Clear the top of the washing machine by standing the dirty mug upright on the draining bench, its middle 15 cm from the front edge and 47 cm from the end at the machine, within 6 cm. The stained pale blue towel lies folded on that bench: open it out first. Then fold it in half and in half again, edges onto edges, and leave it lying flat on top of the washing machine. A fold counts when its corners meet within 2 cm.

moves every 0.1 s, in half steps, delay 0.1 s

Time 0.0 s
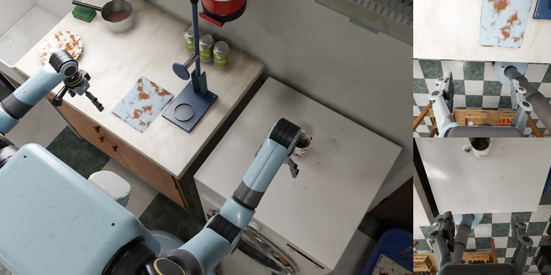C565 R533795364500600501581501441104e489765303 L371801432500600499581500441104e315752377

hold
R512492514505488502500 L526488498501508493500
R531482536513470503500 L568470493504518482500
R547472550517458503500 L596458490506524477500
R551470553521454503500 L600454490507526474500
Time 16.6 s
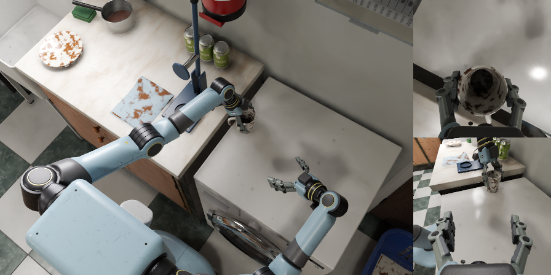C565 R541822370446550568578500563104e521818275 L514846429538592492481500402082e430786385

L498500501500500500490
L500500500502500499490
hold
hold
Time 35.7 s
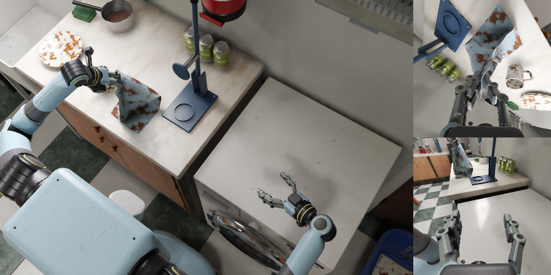C565 R528818354441533573578500563083e511801253 L399791445530586542406535497004e320782391

R479534470507500505500 L540406487519508479500
L545408482517508480500
L548408480517506480500
L550408479516506479500
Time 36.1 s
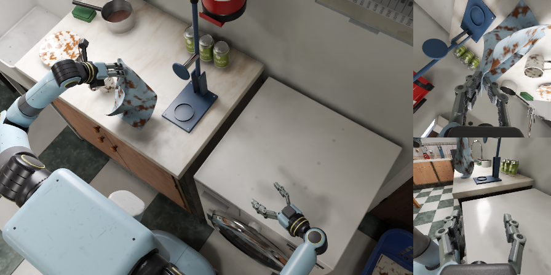C565 R524824349440527575578500563083e506803246 L408770442545573551413548507004e320776396

L551408477514508479500
L553410476513508480500
L559416475507510479500
L564422472502514477500
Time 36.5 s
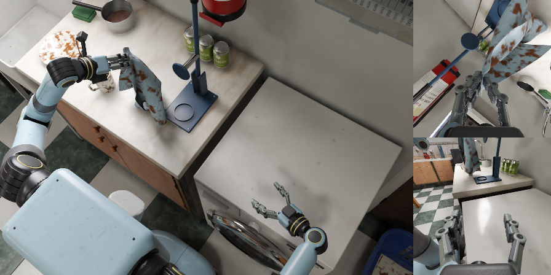C565 R524824349440528575578500563083e506803247 L420751437558560555422560517004e337780402

L570430470496518478500
L577436466491520478500
L581438466488520477500
L581440466487520478500
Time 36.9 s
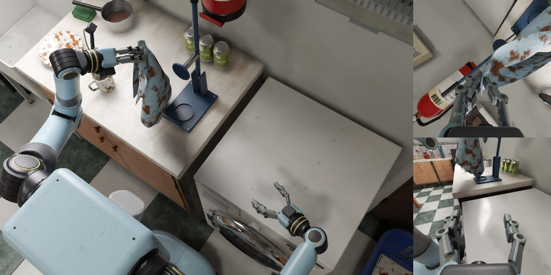C565 R524824350440528575578500563083e506803247 L436736430574551543436573523004e363781407

L581448466483522479500
L581456469481522480500
L581468473479520484500
L580478476476520487500
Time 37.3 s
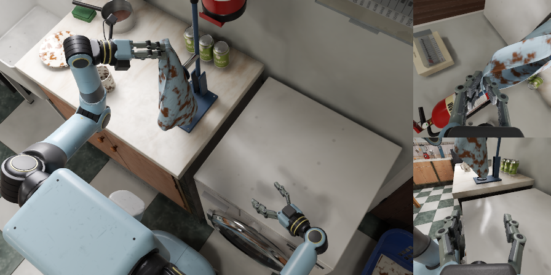C565 R525824349440528575578500563083e506803247 L454725423587544524451584522004e386778405

L581488480475520490500
L581492482473520491500
L581494482471520492500
L579494483471520492500
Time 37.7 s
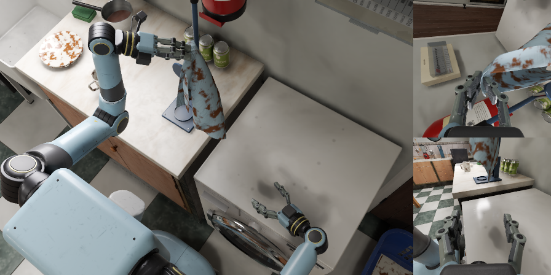C565 R525824349440528575578500563083e506803247 L472722419591541501459591511004e402775400

L579496483471520492500
L574496483470518495500
L553504485460506500500
L530510488448492508500
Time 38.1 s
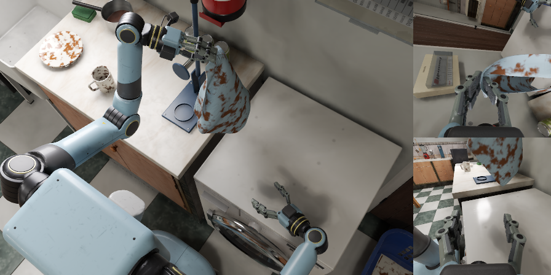C565 R525824349440528575578500563083e506803247 L489722414591535479463593495004e413770395

L515512490442486513500
L509508491440484514500
L506504495443482515500
L504502498443480515500
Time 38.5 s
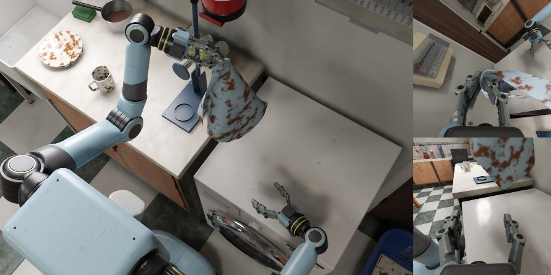C565 R525824349440528575578500563083e506803247 L493724412590534474457577453004e415770393

L499500498443480515500
L497500499445480516500
L498498501445480516500
L500498500443478515500
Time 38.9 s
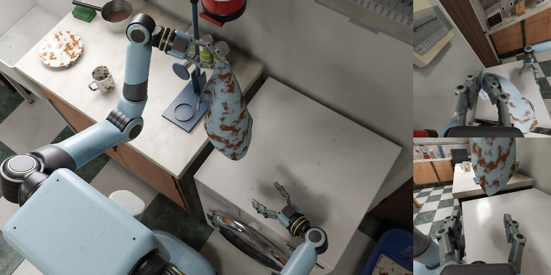C565 R525824349440528575578500563083e506803247 L493724412590534473459544420004e415770393

L499500498443478515500
L499500498444480517500
L500498500444480517500
L498498501445478516500
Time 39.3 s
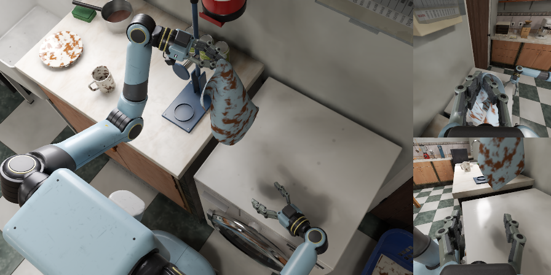C565 R525824349440528575578500563083e506803247 L493724412590534473471501404003e415771393

L497498499445478514500
L499498498443480515500
L500500500443480515500
L500500500444480517500
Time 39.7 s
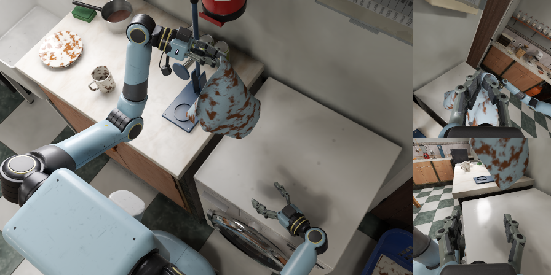C565 R525824349440528575578500563083e506803247 L493724412590534473489458410004e415770393

L499500498444480517500
L499498498445478516500
L497498499445478514500
L497498499443480515500
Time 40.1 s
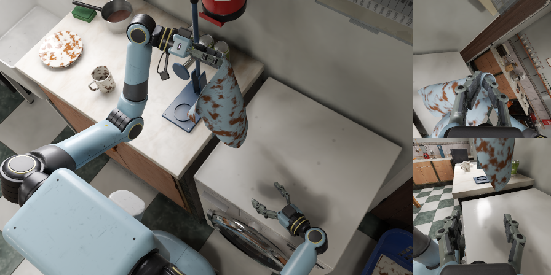C565 R525824349440528575578500563083e506803247 L493724412590534474510425435004e416770393

L500500500443480515500
L500500500444478517500
L499498498445480516500
L499498498449482514500
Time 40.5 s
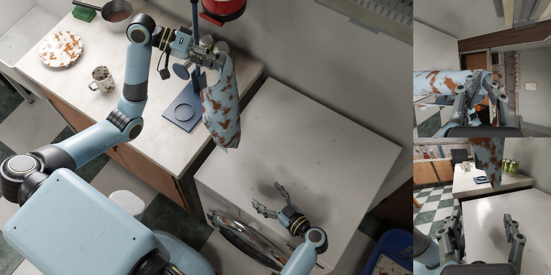C565 R525824349440528575578500563083e506803247 L493724412590534473528407475004e415771392

L498500501459484512500
L498500501469488509500
L499500498482492504500
L499502498492496502500
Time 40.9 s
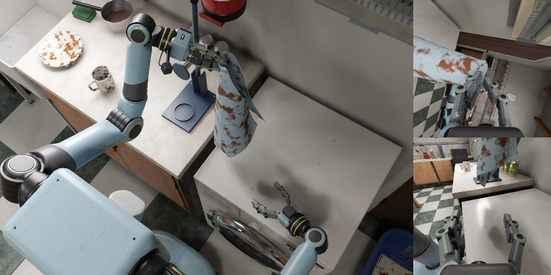C565 R525824349440528575578500563083e506803247 L493724412590534473537407505004e415770393

L499510498
L500522500
L500534500
L500544500
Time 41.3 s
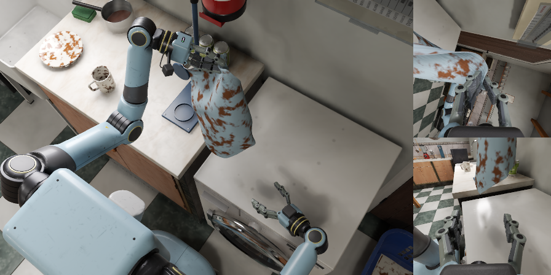C565 R525824349440528575578500563083e506803247 L493728412590534474537407507004e415773392

L498550501
L498550501
L498552501
L500548500
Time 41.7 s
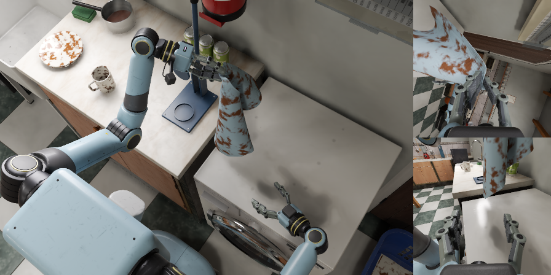C565 R525824349440528575578500563083e506803247 L493739412590534474537407507004e412780388

L499530498
hold
hold
hold
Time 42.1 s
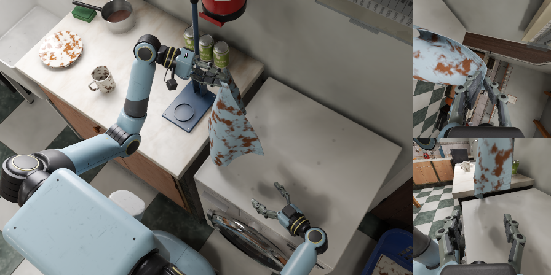C565 R525824349440528575578500563083e506803247 L493744412590534474537407507004e411784385

hold
hold
hold
hold
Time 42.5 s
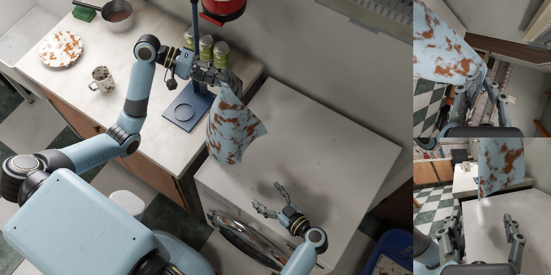C565 R525824349440528575578500563083e506803247 L493744412590534474537407507004e411784385

hold
hold
hold
hold
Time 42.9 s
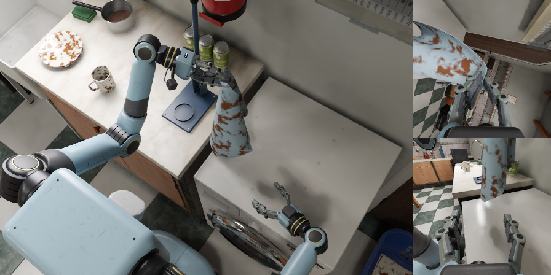C565 R525824349440528575578500563083e506803247 L493744412590534474537407507004e411784385

hold
hold
hold
hold
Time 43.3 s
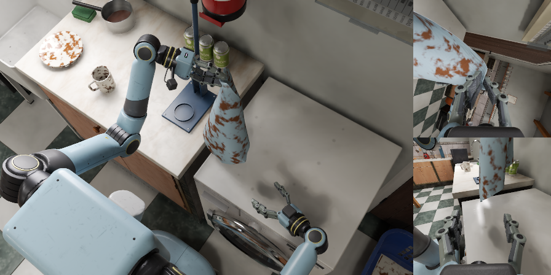C565 R525824349440528575578500563083e506803247 L493744412590534474537407507004e411784385

hold
hold
hold
hold
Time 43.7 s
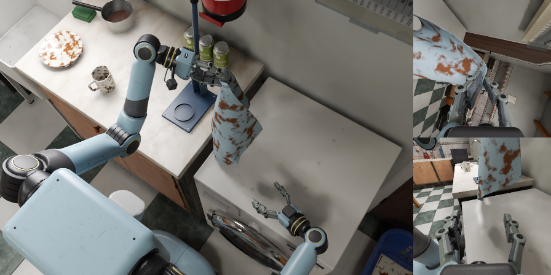C565 R525824349440528575578500563083e506803247 L493744412590534474537407507004e411784385

hold
hold
hold
hold
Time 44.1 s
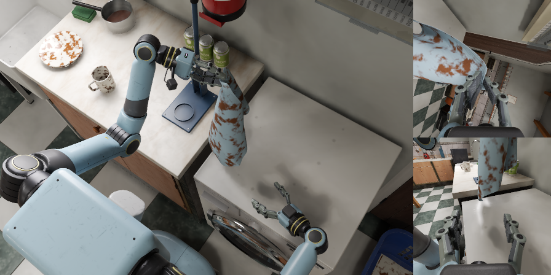C565 R525824349440528575578500563083e506803247 L493744412590534474537407507004e411784385

hold
hold
hold
hold
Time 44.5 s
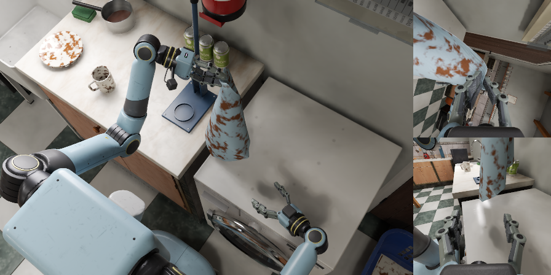C565 R525824349440528575578500563083e506803247 L493744412590534474537407507004e411784385

hold
hold
hold
hold
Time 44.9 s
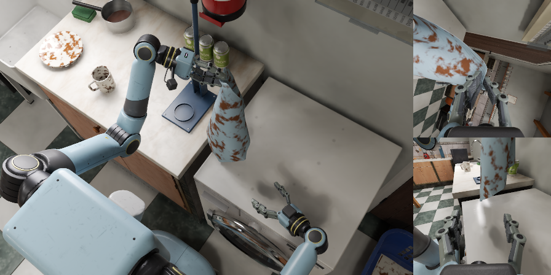C565 R525824349440528575578500563083e506803247 L493744412590534474537407507004e411784385

hold
hold
hold
hold
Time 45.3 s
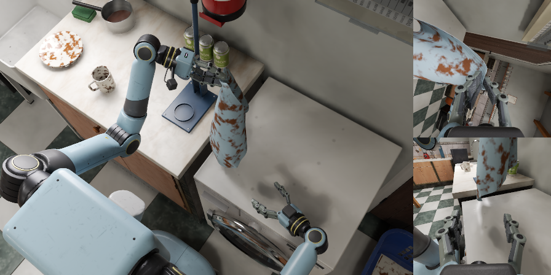C565 R525824349440528575578500563083e506803247 L493744412590534474537407507004e411784385

hold
hold
hold
hold
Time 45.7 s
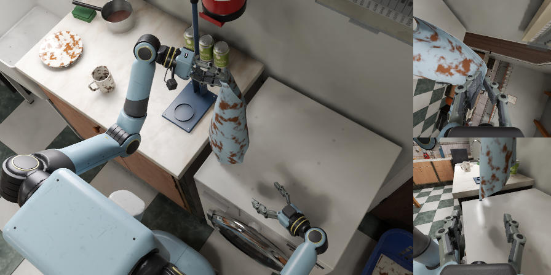C565 R525824349440528575578500563083e506803247 L493744412590534474537407507004e411784385

hold
hold
hold
hold
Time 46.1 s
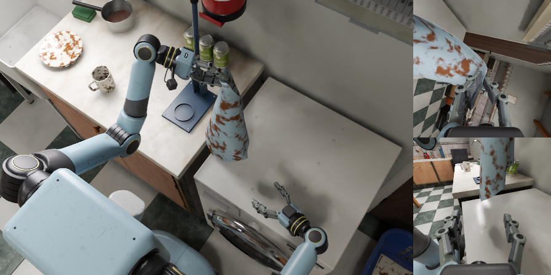C565 R525824349440528575578500563083e506803247 L493744412590534474537407507004e411784385

hold
hold
hold
hold
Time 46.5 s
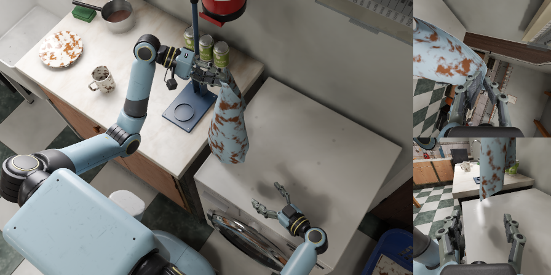C565 R525824349440528575578500563083e506803247 L493744412590534474537407507004e411784385

hold
hold
hold
hold
